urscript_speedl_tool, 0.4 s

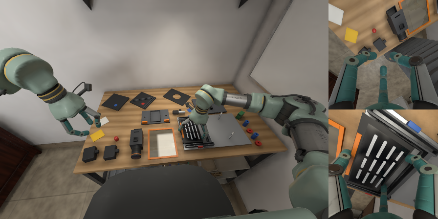R 169 555 386, -3 100 0, 100 3 7, 121, tips 0 -82 145, 53 32 147, -52 32 148. L -278 370 270, 21 98 2, 97 -21 10, 36, tips 0 26 147, 22 -13 146, -23 -13 147. Base. Head -6 46. Camera 1366, 0 72 69, 100 0 0

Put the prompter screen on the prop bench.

speedl(in_tool([0.000, -0.001, -0.058, -0.09, 0.01, 0.00]), a=5) # right
rq_move(65) # right
set_thumb([0.000, 0.000, 0.000]) # right
set_index([0.000, 0.000, 0.000]) # right
set_middle([0.000, 0.000, 0.000]) # right
speedl(in_tool([0.000, 0.000, 0.000, 0.00, 0.00, 0.00]), a=5) # left
rq_move(189) # left
set_thumb([0.000, 0.000, 0.000]) # left
set_index([0.000, 0.000, 0.000]) # left
set_middle([0.000, 0.000, 0.000]) # left
set_base([0.000, 0.000, 0.000])
set_head([0.00, 0.00])
